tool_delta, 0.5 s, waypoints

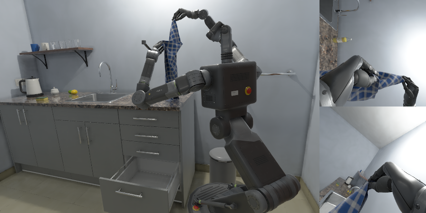R 127 -292 1564, -80 53 28, -50 -85 18, 0, tips 16 39 126, 22 52 126, 4 48 126, -12 47 122, -28 49 109. L 16 -117 1446, 64 -53 55, 52 -23 -82, 0, tips 15 -41 125, 26 -48 125, 5 -48 126, -13 -47 122, -28 -49 109. Camera 1250, -1 24 97, 100 6 0

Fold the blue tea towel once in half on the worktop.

R500500500t500514496i499492497m500496497r500500500l500501500 L527500468514494524501t502477490i494510495m500507496r500500500l500499500
